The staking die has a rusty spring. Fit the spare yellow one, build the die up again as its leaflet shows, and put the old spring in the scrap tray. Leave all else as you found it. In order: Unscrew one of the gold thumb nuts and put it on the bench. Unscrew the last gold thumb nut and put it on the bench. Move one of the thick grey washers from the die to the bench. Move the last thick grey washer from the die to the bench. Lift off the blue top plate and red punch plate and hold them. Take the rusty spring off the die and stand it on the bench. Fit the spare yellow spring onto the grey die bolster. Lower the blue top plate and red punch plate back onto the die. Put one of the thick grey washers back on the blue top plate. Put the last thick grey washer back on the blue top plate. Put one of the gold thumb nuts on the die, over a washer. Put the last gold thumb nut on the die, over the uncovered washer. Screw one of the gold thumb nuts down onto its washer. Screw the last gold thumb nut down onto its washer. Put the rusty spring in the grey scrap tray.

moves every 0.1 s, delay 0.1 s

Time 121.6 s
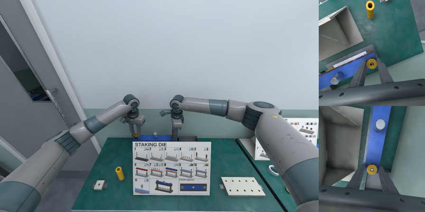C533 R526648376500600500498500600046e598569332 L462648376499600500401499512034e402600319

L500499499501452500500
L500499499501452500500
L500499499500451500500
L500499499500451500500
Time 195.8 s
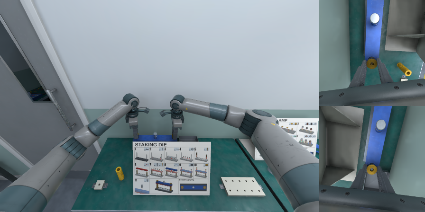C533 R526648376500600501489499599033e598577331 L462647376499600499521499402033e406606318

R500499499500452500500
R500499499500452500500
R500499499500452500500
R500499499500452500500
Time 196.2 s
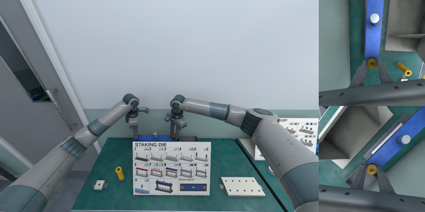C533 R526648376499600501430499571033e599575331 L462647376499600499521499402033e406606318

R500499499500451499500
R500499499500451499500
R500499499500451499500
R500499499500452500500
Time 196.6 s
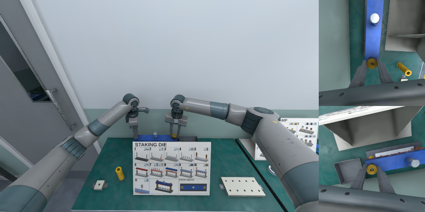C533 R526648376499600501403499526033e599574331 L462647376499600499521499402033e406606318

R500499499500452500500
R500498499500452500500
R500498499500460499500
R500499499500476499500
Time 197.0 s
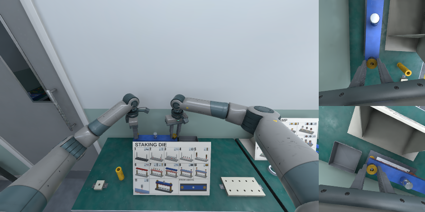C533 R526648376499600500408499461033e598573331 L462647376499600499521499402033e406606318

hold
hold
hold
hold
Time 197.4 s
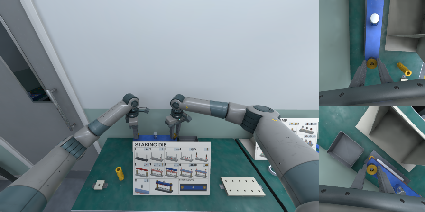C533 R526648376499600499414499448033e598573331 L462647376499600499521499402033e406606318

R500499499500500500500
hold
R500498499
hold
R500497499
hold
R500499499
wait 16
R500499499500500500518
hold
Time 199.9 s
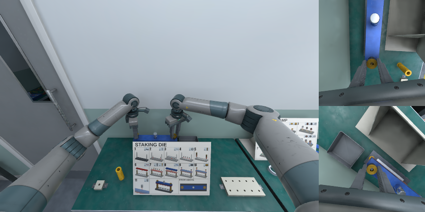C533 R526648376499600499414499448042e598573331 L462647376499600499521499402033e406606318

hold
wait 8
R500499499500500500497
hold
R500499499500500500497
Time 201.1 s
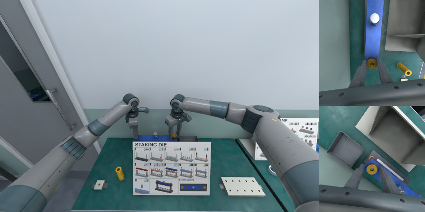C533 R526648376499600499414499448048e598573331 L462647376499600499521499402033e406606318

hold
R500499499501500500497
hold
R500499498500500500497
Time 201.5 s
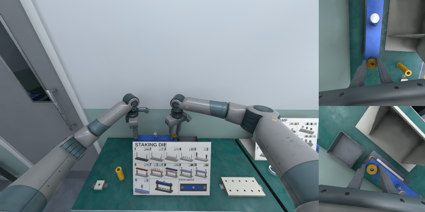C533 R526648376499600499414499448042e598573331 L462647376499600499521499402033e406606318

hold
R500499499500500500497
hold
R500499499500500500497
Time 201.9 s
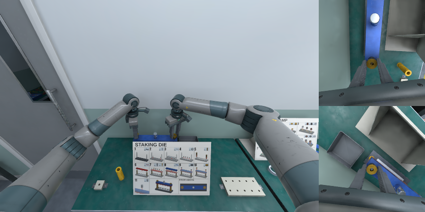C533 R526648376499600499414499448036e598573331 L462647376499600499521499402033e406606318

hold
R500499499500500500497
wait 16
R500499499500500500518
hold
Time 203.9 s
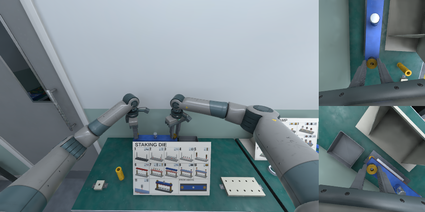C533 R526648376500600499414499448034e598573331 L462647376499600499521499402033e406606318

hold
hold
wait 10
R500499499500505500500
R500499498500517500500
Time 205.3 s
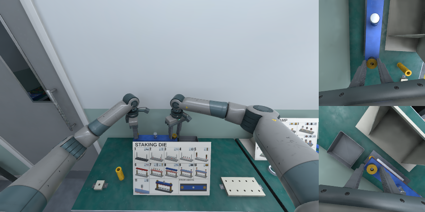C533 R526648376500600499414499450052e598573331 L462647376499600499521499402033e406606318

R500499498500528500500
R500499498500535500500
R500499499500537500500
R500499499500538500500
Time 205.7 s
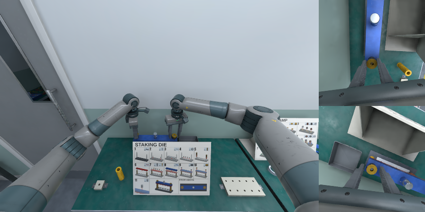C533 R526648376499600499401499486052e598574331 L462647376499600499521499402033e406606318

R500499499500537500500
R500499499500537500500
R500499499500537500500
R500499499500538500500
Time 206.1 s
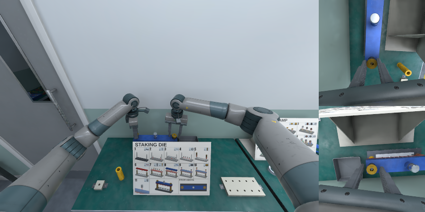C533 R526648376499600499403499526052e598575331 L462647376499600499521499402033e406606318

R500499499500538500500
R500499499500538500500
R500499499500537500500
R500499498500537499500
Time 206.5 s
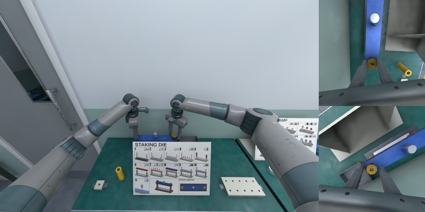C533 R526648376499600500430500571052e598576331 L462647376499600499521499402033e406606318

R500499498500537499500
R499499498500537500500
R500499499500538500500
R500499499500538500500
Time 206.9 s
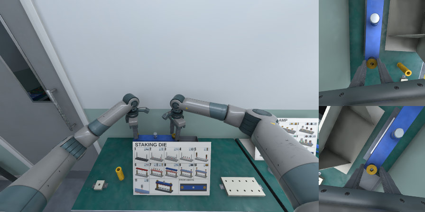C533 R526648376500600500469500595052e598577331 L462647376499600499521499402033e406606318

R500498499500538500500
R500499499500537500500
R500499499500537500500
R501499499500537500500
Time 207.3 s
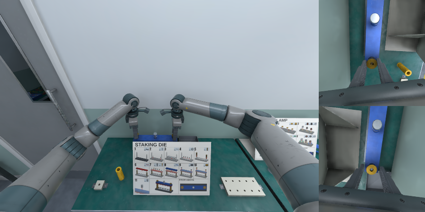C533 R526648376499600500509500600052e598578330 L462647376499600499521499402033e406606318

R501499499500537500500
R500499499500538500500
R500499498500538500500
R500499498500538500500
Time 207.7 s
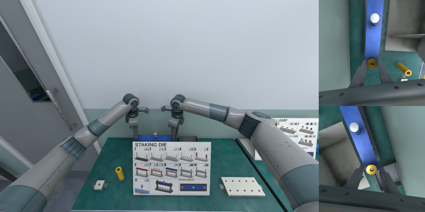C533 R526648376499600500558501582052e598580330 L462647376499600499521499402033e406606318

R500499498500537500500
R500499499500532500500
R500499499500520500500
R500499499500509499500
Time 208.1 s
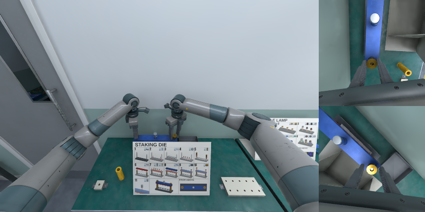C533 R526648376499600500584501554052e598581330 L462647376499600499521499402033e406606318

hold
hold
hold
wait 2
R500499499500500501497
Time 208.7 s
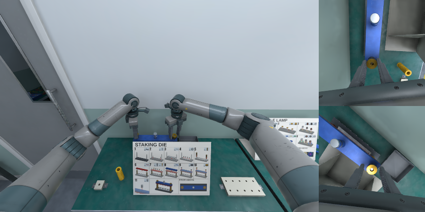C533 R526648376500600500586500552052e597581330 L462647376499600499521499402033e406606318

hold
R500499499500500500497
hold
R500499499500500500497
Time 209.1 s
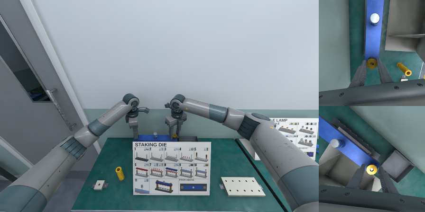C533 R526648376500600499586501552045e597581330 L462647376499600499521499402033e406606318

hold
R501499499500500500497
hold
R500499499500500500497
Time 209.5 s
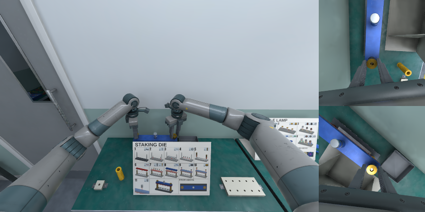C533 R526648376499600499586501552039e598581330 L462647376499600499521499402033e406606318

hold
R500499498500500500497
R500499498
R501499499501500500497
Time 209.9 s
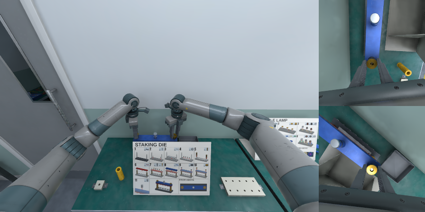C533 R526648376499600499586501552034e598581330 L462647376499600499521499402033e406606318

hold
hold
hold
hold
R500499499
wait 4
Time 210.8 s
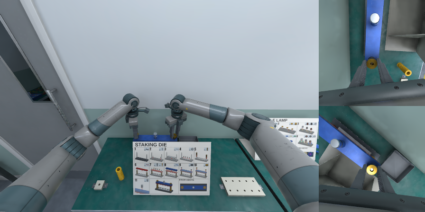C533 R526648376499600500586501552034e598581330 L462647376499600499521499402033e406606318

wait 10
R500499499500498500500
R500499499500492500500
R500499499500486500500
R500499499500482500500
R500499499500481500500
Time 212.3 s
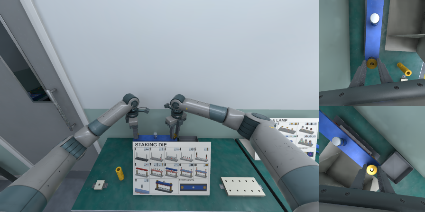C533 R526648376499600500581501559034e598581330 L462647376499600499521499402033e406606318

R500499499500481500500
R500499499500481500500 L500499499
R500499499500481500500
R500499499500482500500
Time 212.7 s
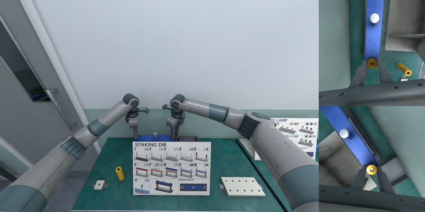C533 R525648376499600499565501576034e598580330 L462647376499600499521499402033e406606318

R501499499500482500500
R501499499500481500500
R501499499500481500500
R500499499500481500500
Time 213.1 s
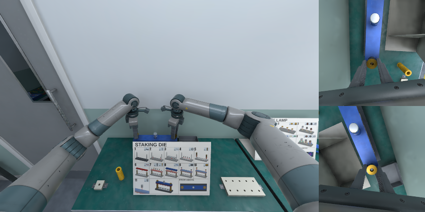C533 R525648376500600499543501590034e598579330 L462647376499600499521499402033e406606318

R500499499501482500500
R500499499501481500500
R500499499500481500500
R500499499500481500500
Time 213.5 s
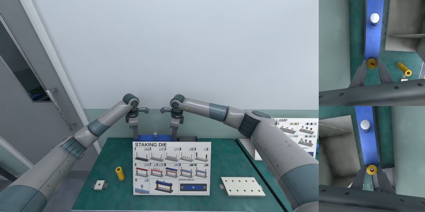C533 R526648376500600500524500597034e598579330 L462647376499600499521499402033e406606318

R500499499500482500500
R500499499500484500500
R501499499500490500500
hold
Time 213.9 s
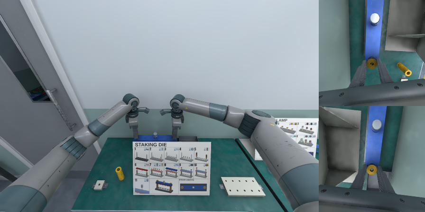C533 R525648376500600499500501600034e598578331 L462647376499600499521499402033e406606318

hold
hold
R500499499500494500500
R500499499500480500500
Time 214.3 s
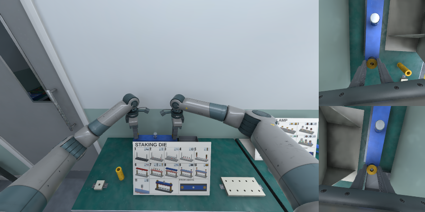C533 R526648376500600499498501600034e598578331 L462647376499600499521499402033e406606318

R500499498500466500500
R500499498500458501500
R501499498500455501500
R501499498500455501500
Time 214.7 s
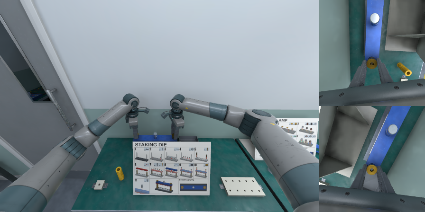C533 R525648376500600499465501594034e598577331 L462647376499600499521499402033e406606318

R501499498501455500500
R500498499501455500500
R500498499501455500500
R500498499500454500500
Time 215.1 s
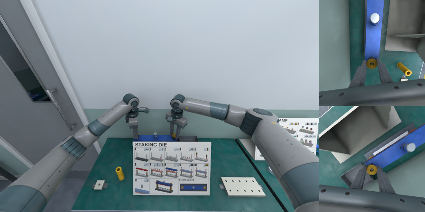C533 R526648376499600499421500561034e598576331 L462647376499600499521499402033e406606318

R500498499500454500500
R500498499500455500500
R500498499501455501500
R500498499501455501500
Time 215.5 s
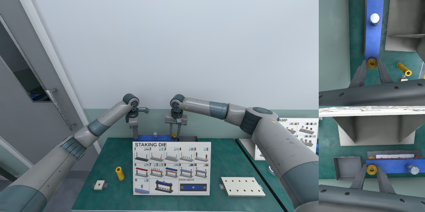C533 R526647376500600499400500510034e598575331 L462647376499600499521499402033e406606318

R500498499501455500500
R500498499500461500500
R500498499500475500500
hold
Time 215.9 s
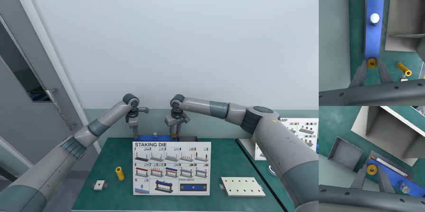C533 R526647376500600499412499453034e598573331 L462647376499600499521499402033e406606318

hold
hold
R500499499
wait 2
R500498499
hold
R500497499
hold
R500499499
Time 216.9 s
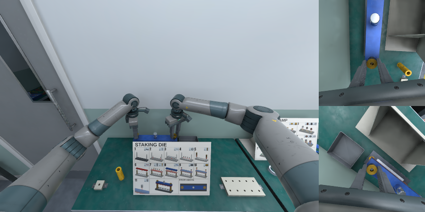C533 R526647376500600499414499449034e598573331 L462647376499600499521499402033e406606318

hold
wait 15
R500499499500500500518
hold
hold
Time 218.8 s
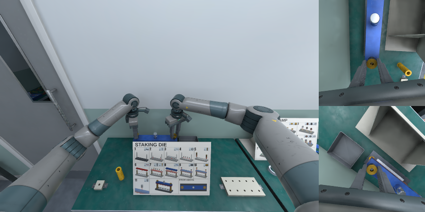C533 R526647376500600499414499449042e598573331 L462647376499600499521499402033e406606318

hold
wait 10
R500499499500503500500
R500499499500514500500
R500499499500526500500
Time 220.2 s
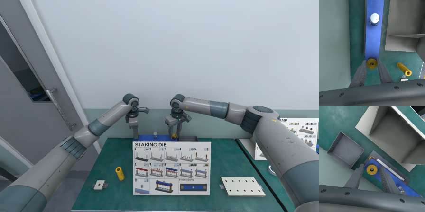C533 R526647376500600499411499453052e598574331 L462647376499600499521499402033e406606318

R500499499500534500500
R500499499500537500500
R500499498500538500500
R500499498500538500500
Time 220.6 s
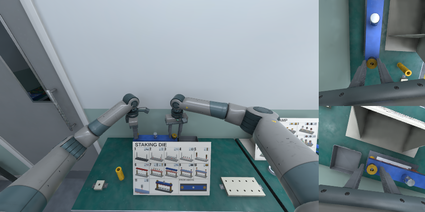C533 R526647376499600499401499489052e598574331 L462647376499600499521499402033e406606318

R500499498500537500500
R500499499500537500500
R500499499500537499500
R500499499500538499500
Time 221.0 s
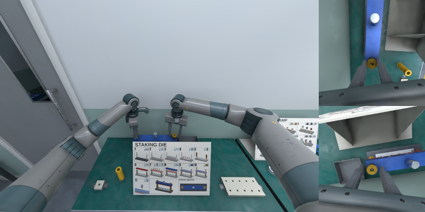C533 R526647376499600499406500535052e598575331 L462647376499600499521499402033e406606318

R499499499500538500500
R499499499500538500500
R500499499500537500500
R500499499500537500500
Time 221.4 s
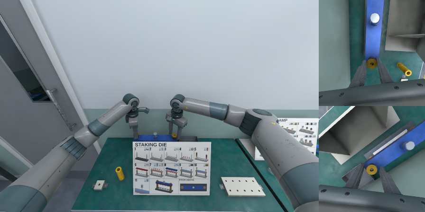C533 R526647376500600499437500577052e598577331 L462647376499600499521499402033e406606318

R500499499500537500500
R500499499500537500500
R501499499500538500500
R501499498500538500500
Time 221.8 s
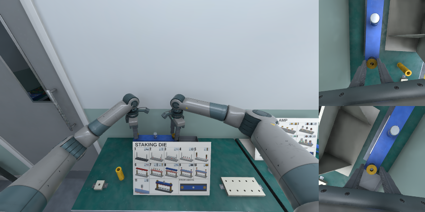C533 R526647376499600499472500596052e598578330 L462647376499600499521499402033e406606318

R500499498500538500500
R500499499500537500500
R499499499500537500500
R500499499500537500500
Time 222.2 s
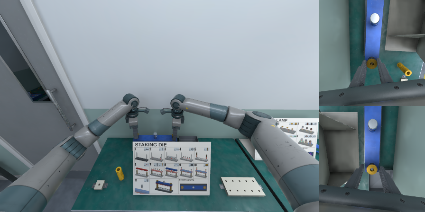C533 R526647376499600499524501597052e598580330 L462647376499600499521499402033e406606318

R500499498500537500500
R500499498500537500500
R500499499500538500500
R500499499500538499500
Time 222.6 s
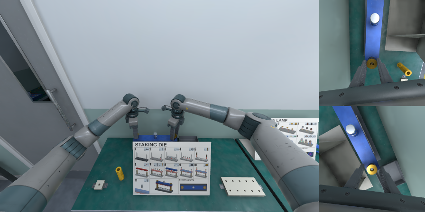C533 R526647376499600500560501580052e598581330 L462647376499600499521499402033e406606318

R500499499500535499500
R500499499500523500500
R500499499500511500500
hold
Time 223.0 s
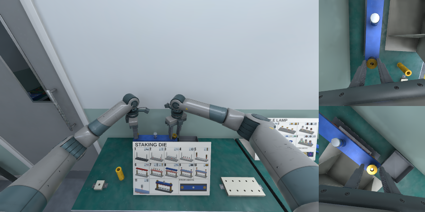C533 R526648376499600500586501552052e598582330 L462647376499600499521499402033e406606318

hold
hold
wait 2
R500499499500500500497
hold
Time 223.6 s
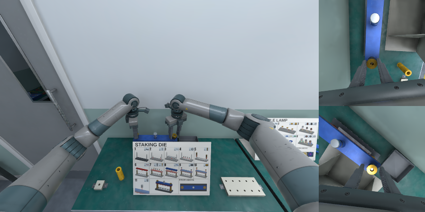C533 R526648376499600500586501551052e598582330 L462647376499600499521499402033e406606318

R500499499500500500497
hold
R500498499500500500497
hold
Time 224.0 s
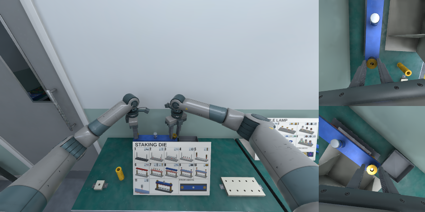C533 R526648376499600499586501551042e598582330 L462647376499600499521499402033e406606318

R500499499500500500497
hold
R500499499500500500497
hold
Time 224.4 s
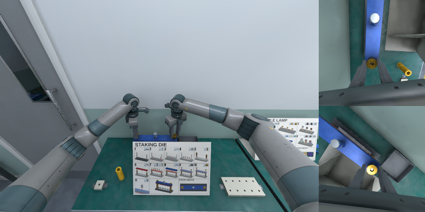C533 R525648376499600499586501551036e597582330 L462647376499600499521499402033e406606318

R501499499501500500497
hold
R500499498500500500497
hold
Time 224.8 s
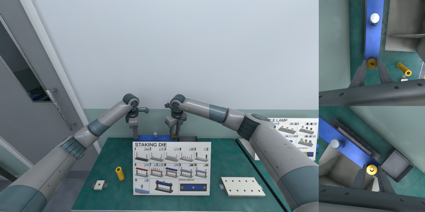C533 R526647376499600500586501551034e598582330 L462647376499600499521499402033e406606318

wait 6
R500499499
hold
hold
hold
L500499499
hold
hold
hold
hold
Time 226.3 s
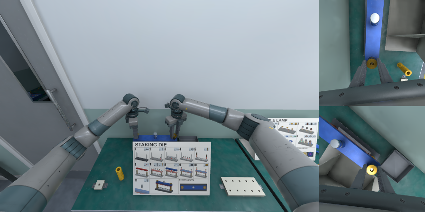C533 R526647376500600500586501551034e597582330 L462647376499600499521499402033e406606318

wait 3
R500499499501496500500
R500499499501482500500
R500499499500466500500
R500499499500456500500
R500499498500452500500
